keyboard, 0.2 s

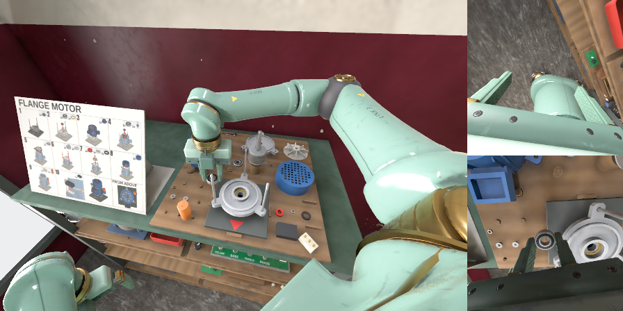R -62 377 321, 0 100 0, 100 0 -2, 33. L -333 573 69, 0 100 0, 83 0 56, 110. Base. Head -34 43. Camera 1322, 0 68 74, 100 0 0

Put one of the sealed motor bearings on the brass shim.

R> d39 r22 s23 x11
